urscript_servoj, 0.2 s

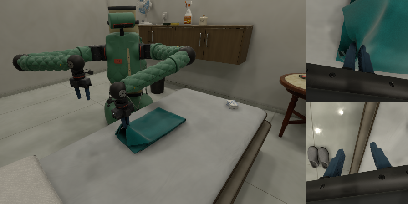R joints 92 49 -86 116 93 -94 86, 692 -186 199, 0 0 -100, 34 94 0, 55. L joints 97 26 -105 84 98 -84 99, 865 78 101, -6 8 -100, -68 73 10, 8. Torso joints 171. Camera 1639 199 614, -90 3 -44, 4 100 -2
servoj([1.6064, 0.8564, -1.4991, 2.0163, 1.6220, -1.6451, 1.5076]) # right
rq_move(129) # right
servoj([1.6955, 0.4601, -1.8350, 1.4683, 1.7092, -1.4682, 1.7330]) # left
rq_move(236) # left
set_torso([0.171])

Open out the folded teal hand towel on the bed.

servoj([1.6054, 0.8565, -1.4998, 2.0163, 1.6207, -1.6443, 1.5075]) # right
servoj([1.7153, 0.4889, -1.8268, 1.5058, 1.7191, -1.5036, 1.7405]) # left
rq_move(245) # left
set_torso([0.172])
